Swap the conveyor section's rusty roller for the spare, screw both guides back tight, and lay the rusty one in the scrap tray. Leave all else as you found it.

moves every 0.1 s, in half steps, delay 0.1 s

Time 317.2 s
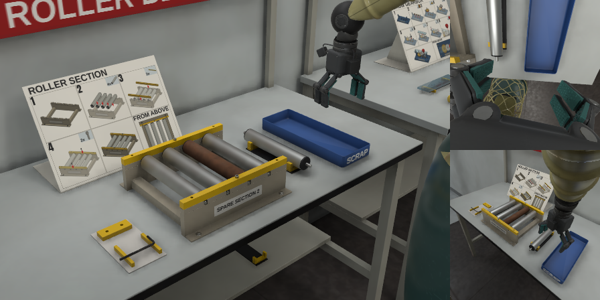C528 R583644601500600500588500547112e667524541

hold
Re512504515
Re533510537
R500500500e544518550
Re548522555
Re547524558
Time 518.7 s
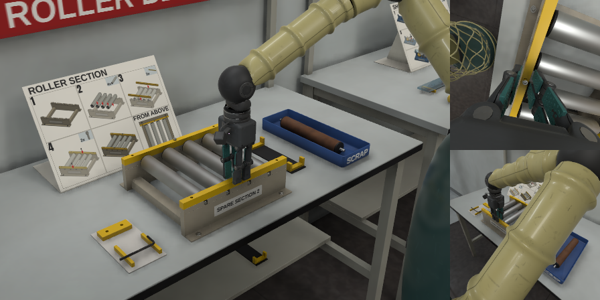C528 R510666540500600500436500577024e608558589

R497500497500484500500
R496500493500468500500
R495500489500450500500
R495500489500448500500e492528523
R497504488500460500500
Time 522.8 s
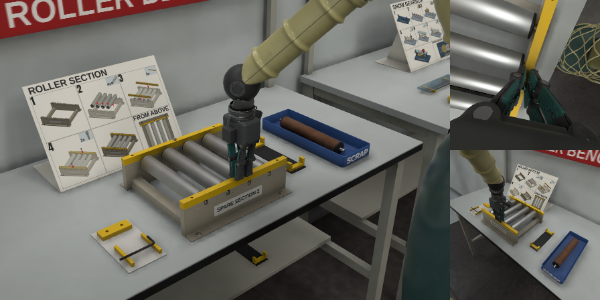C528 R513666543500600500564500423009e601530518

hold
hold
hold
hold
R498498501500474500500
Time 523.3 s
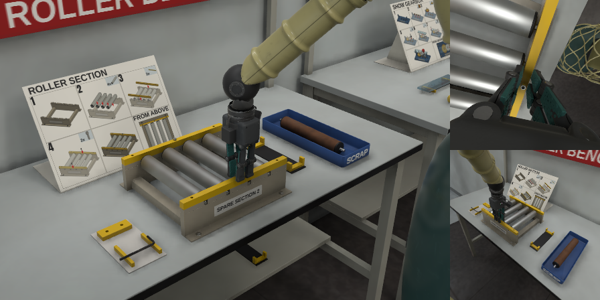C528 R513666543500600500565500424019e601530518

R495500503500426500500e514504575
R489500507500394500500
R488500507498384501500
R486500502500382500500e512524615
R487500497500382500500
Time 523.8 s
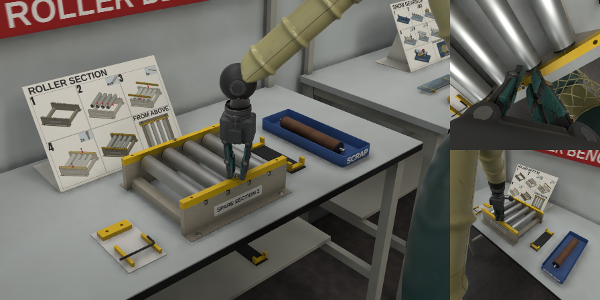C528 R511666544500600500600500493019e604532537

R489502497500382500500
R490502494500382500500e505540598
R491500490500382500500e503546596
R491500488500384500500e501550591
R493500488500384500500
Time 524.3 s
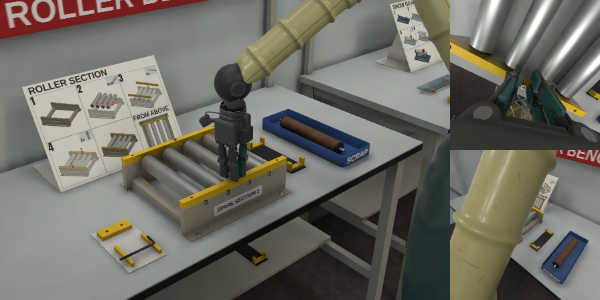C528 R508666542500600500551500586019e606541564

R496502486500382500500
R501502487500382500500e499556575
R505502486499384498500e501558572
R508502490499384498500e501556564
R510500489500382500500e501554560
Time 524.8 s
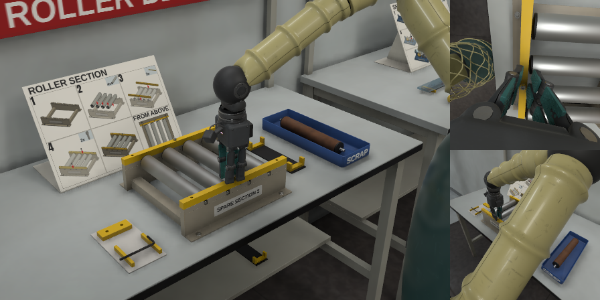C528 R508666539500600500446500584019e606556585

R510500491498384501500e502554555
R512502493499386498500e501554549
R512502497499388498500e502554545
R512502499500388500500e504552545
R513502501500388500500e505550540
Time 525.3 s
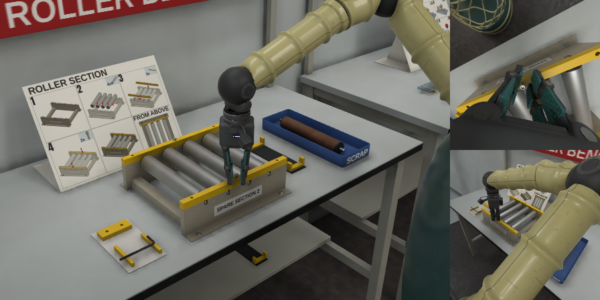C528 R511666537500600500400500493019e607570599

R512500505500390500500e504548536
R510500506499392498500e505546534
R508502508499394498500e502546532
R506502509500398500500e503544528
R502500506500432500500
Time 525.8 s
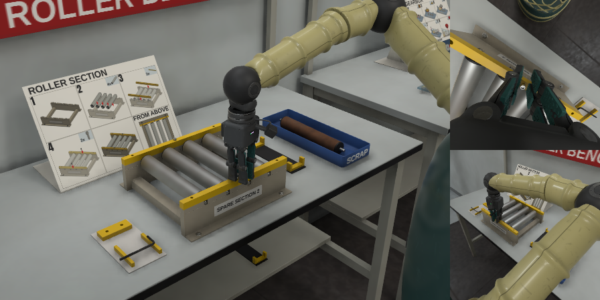C528 R514666539500600500454500411019e608583609

hold
R499500498500496500500
hold
R500500500500500500482
hold
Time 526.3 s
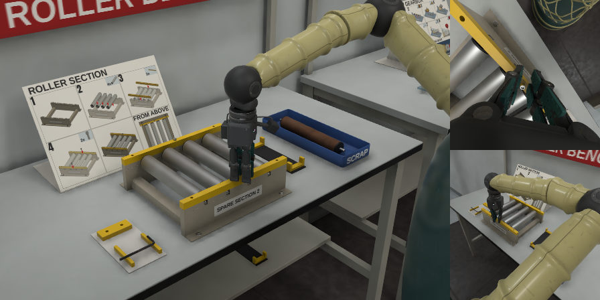C528 R514666540500600500473500404019e608586611

hold
hold
R499500498500506500500
R497500495500542500500
R495500491500582500500e497468480
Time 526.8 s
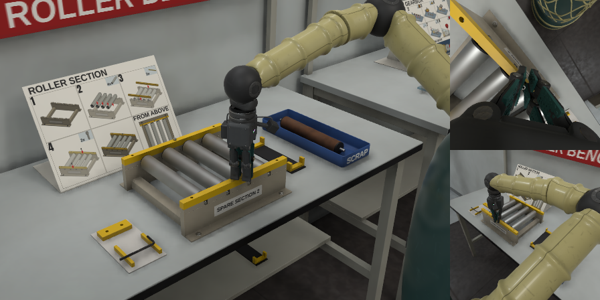C528 R514666540500600500468500405009e608586611

R493500489500602500500e495462474
R489500490500606500500e494458471
R487500491500608500500e495454464
R488498493500610500500e496452462
R486498495500612500500e497450459
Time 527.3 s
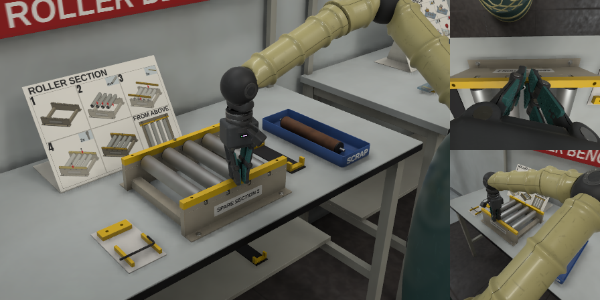C528 R512666538501600500404500472009e607576603

R487498497501612502500e496448455
R486498502501612502500e496448453
R486498504500616500500e497446449
R487498506502618499500e497444443
R489498507502618499500e500444438
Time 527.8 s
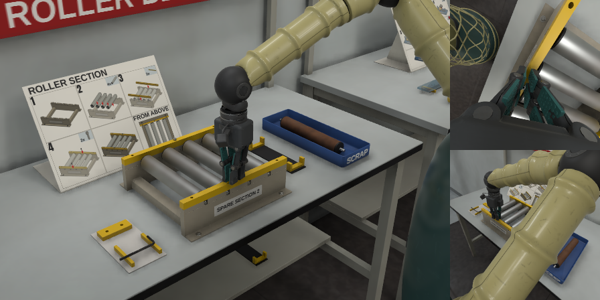C528 R508666538500600499429501570009e606562592

R492498510502618501500e501442434
R495498512502618501500e500442430
R497498511502618499500e499444426
R501498510502618499500e499444418
R503498510502618499500e499446411
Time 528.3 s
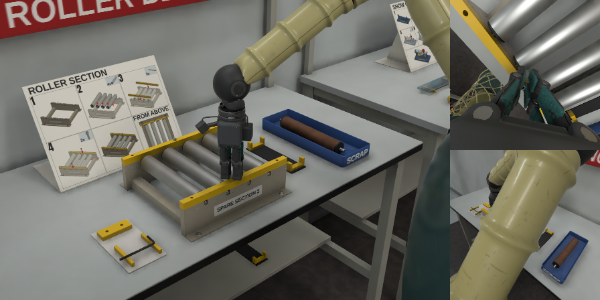C528 R507666541500600499520501598009e606548575

R506498509502618499500e497450405
R508498506502618499500e496454402
R509498504502618499500e493458398
R511498501502618499500e491464395
R510498497500618500500
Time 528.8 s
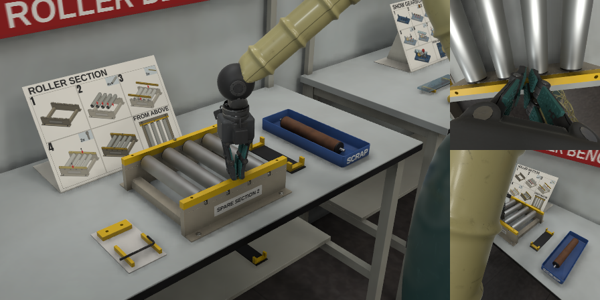C528 R510666544500600500599500516009e605536551

R509498495500618500500
R508498492500618500500e484482384
R506498492500602500500e487490404
R502498493500556500500
hold
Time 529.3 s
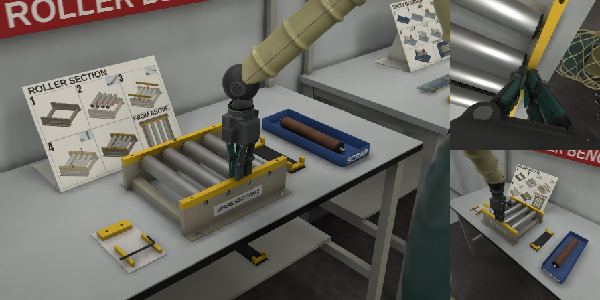C528 R513666543500600500567500426009e602530523

R498498499
hold
R498498499500498500514
R498498499500498500510
hold
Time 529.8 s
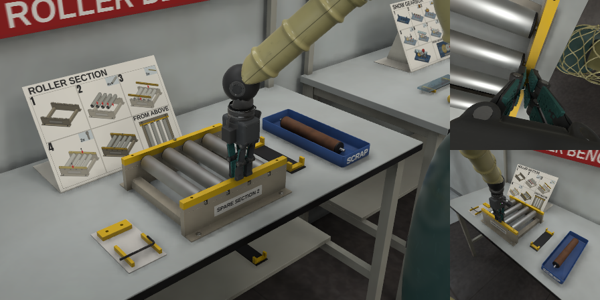C528 R513666543500600500565500424012e601530520

hold
R500500500500482500500
R497500503500442500500
R491500506500406500500e515508593
R489500507498392501500e515516610
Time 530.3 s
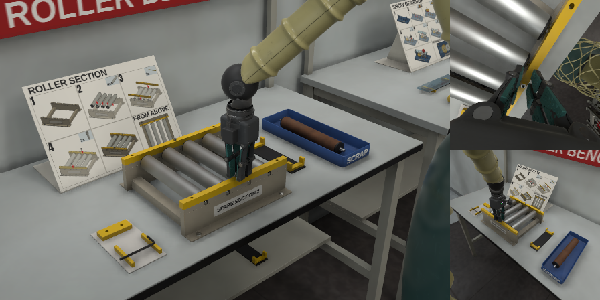C528 R512666543500600501584500446019e602530525

R488500503498390501500e512522607
R487500497500392500500e510526599
R486500495500392500500e507532595
R489500497500392500500e504536594
R490500494500392500500e503540590
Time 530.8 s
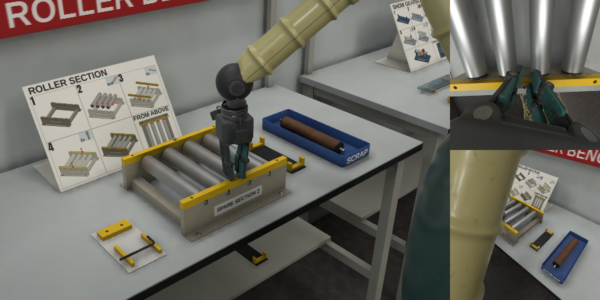C528 R509666543500600500590500544019e605536552

R492500492500392500500e502544584
R493500489500392500500e502546578
R497500488500392500500e501548574
R499500488500392500500e500550570
R501500487500390500500e499550565
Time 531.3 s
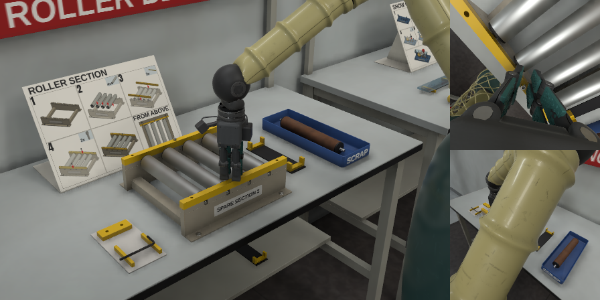C528 R507666541500600500509500600019e606548575

R503500487500390500500e500550560
R505500488500392500500e499552558
R508500490498392499500e500552554
R510502491499392498500e501550549
R511502493500392500500e500550548
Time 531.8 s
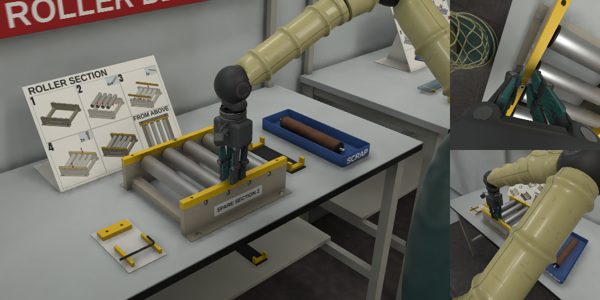C528 R508666538500600500419500559019e606562591

R511500495500392500500e504550547
R512500499500392500500e503550543
R511500501500390500500e505550540
R511500503500390500500e504548536
R512502505499392498500e503548534
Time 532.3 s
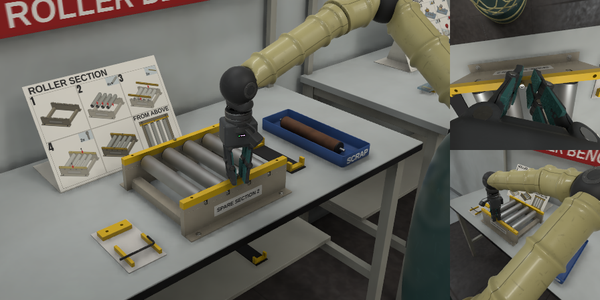C528 R511666538500600500407500462019e607575603

R510502508499392498500e504546532
R506502509500394500500e504546530
R504500507500408500500e502538524
R502500506500448500500
hold
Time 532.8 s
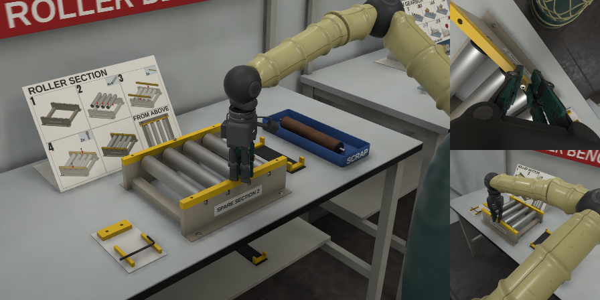C528 R514666540500600500473500404019e608587611

hold
R499500498500500500482
hold
hold
hold
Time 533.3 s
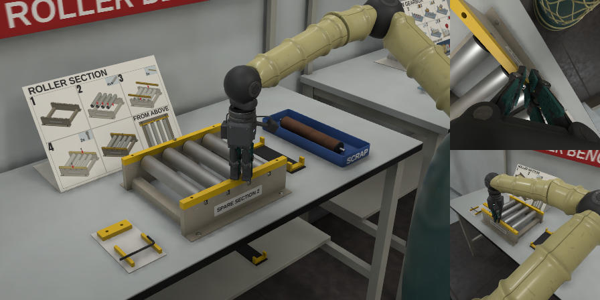C528 R514666540500600500476500403009e608588612

R499498498500502500500
R498498494500532500500
R497498490500574500500e497470480
R495498489500600500500e497462474
R493498489500608500500e496458470
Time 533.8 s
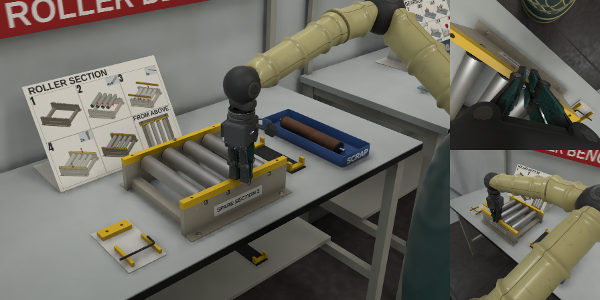C528 R513666539500600500443500418009e608584609

R492498492500608500500e496454468
R488498493500610500500e495452464
R488498495500612500500e496450462
R487498497500612500500e497448457
R488498501501614502500e498446455
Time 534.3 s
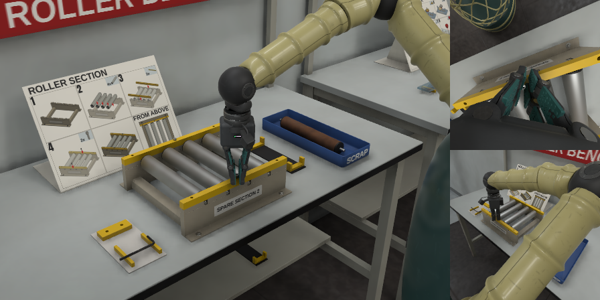C528 R510666538501600499400501507009e607572601

R486498504502616501500e499446451
R487498506500616500500e498446447
R490496509500616500500e501444442
R490496511502618501500e500442440
R493496512504618501500e501442434
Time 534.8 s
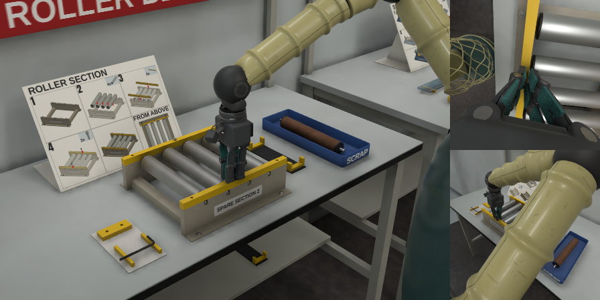C528 R508666539500600499460501591009e606558588

R495496514502618499500e501442427
R499496513502618499500e502442421
R502496514502618499500e501444417
R505496511502620499500e501446411
R507496511502620499500e499450405
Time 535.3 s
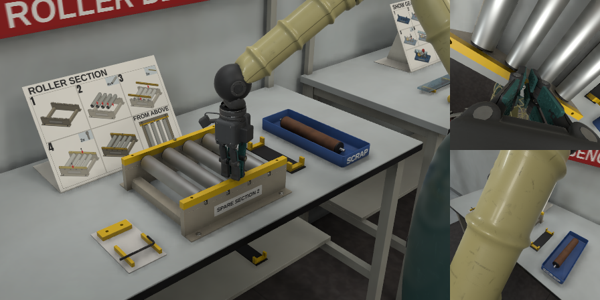C528 R508666543500600499564501577009e606544569

R508496508502618499500e496454400
R510496506502618499500e495460396
R511496503502618499500e491464390
R513496501502620499500e488470387
R512496497502620499500e488478385
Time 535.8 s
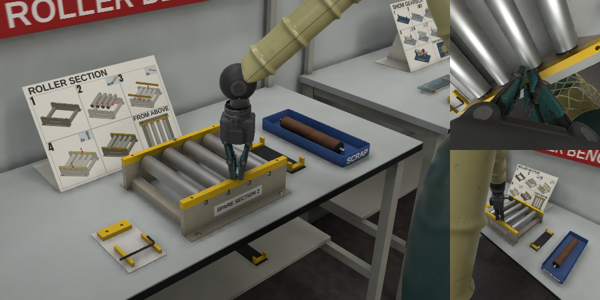C528 R511666544500600500597500478009e605533543

R511496495502608499500
R506496498500564500500
R502496501500522500500
hold
hold
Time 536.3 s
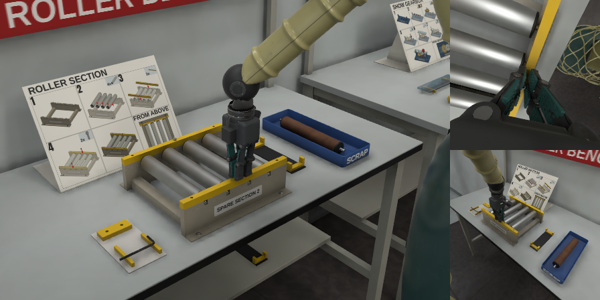C528 R513666543500600500566500425009e602530523

R501496502500500500514
R501496502500500500510
hold
hold
R502498499500488500500
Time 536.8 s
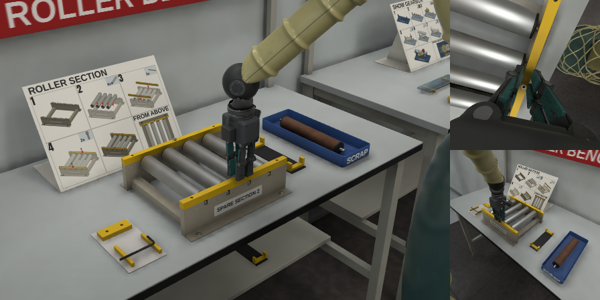C528 R513666543500600500566500425019e602530522

R497500503500450500500
R491500506500410500500e511510588
R489502507500392500500e512516607
R488500503500390500500e511522605
R487500499500392500500e510528599
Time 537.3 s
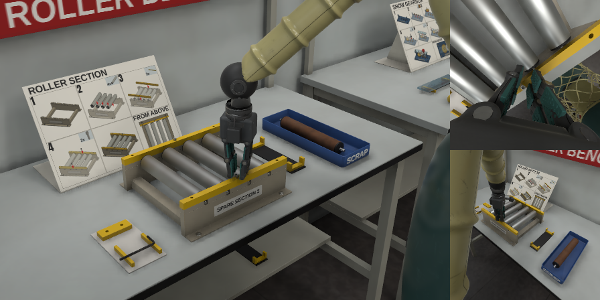C528 R512666544500600500596500472019e604531538

R487500497500392500500e507534595
R491500496500392500500e506538592
R492500494500392500500e503542588
R491500490500390500500e502544584
R491500488500390500500e498548579
